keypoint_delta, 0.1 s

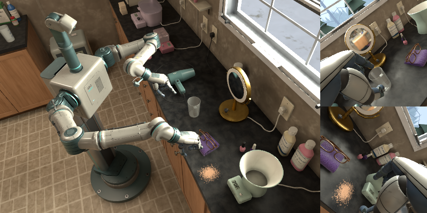R 43 944 560, 20 95 -25, 93 -10 36, 39, tips 15 8 122, 15 87 123, 6 36 87, -8 32 78, -19 32 70. L -71 920 894, 22 97 -13, -98 22 -1, 18, tips 20 -34 122, 21 -98 121, 6 -36 87, -8 -31 78, -19 -32 71. Camera 1135, -8 75 66, 99 11 0

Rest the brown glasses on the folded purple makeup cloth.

R502500502494501497503501501t500499500i500500500m500500500r500500500l500500500 L502500502504500499495502499t500500500i500500500m500500500r500500500l500500500
